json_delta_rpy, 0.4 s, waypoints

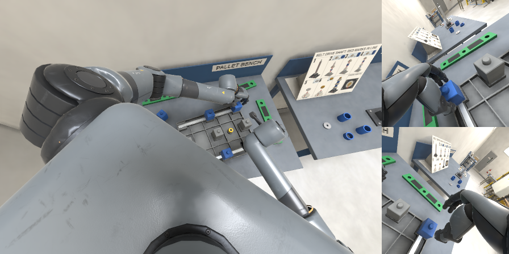R 471 -125 173, 0 0 -100, 82 -57 0, 57, tips 17 10 124, 27 83 125, 6 83 124, -13 40 67. L 609 76 83, -1 -1 -100, -82 57 0, 55, tips 17 -11 123, 27 -83 125, 6 -83 125, -13 -41 60. Base. Head 36 68. Camera 96 33 810, 30 22 -93, 59 -81 0

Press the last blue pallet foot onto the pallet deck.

{"right": {"position": {"x": -0.1, "y": 0.0, "z": 0.3}, "thumb": {"thumb_x": -0.1, "thumb_y": 0.1, "thumb_z": 0.0}, "index": {"index_x": 0.3, "index_y": 0.2, "index_z": 0.0}, "middle": {"middle_x": 0.0, "middle_y": 0.1, "middle_z": 0.0}, "ring": {"ring_x": -0.2, "ring_y": 0.4, "ring_z": -0.5}}, "left": {"position": {"x": 5.7, "y": 20.9, "z": 62.3}, "rotation": {"roll": 0.0, "pitch": -0.2, "yaw": -2.8}, "grip": 0.62, "thumb": {"thumb_x": -0.1, "thumb_y": 2.6, "thumb_z": 0.0}, "index": {"index_x": 0.1, "index_y": -2.0, "index_z": 0.0}, "middle": {"middle_x": 0.0, "middle_y": -2.0, "middle_z": 0.0}, "ring": {"ring_x": 0.0, "ring_y": 1.0, "ring_z": 6.0}}}
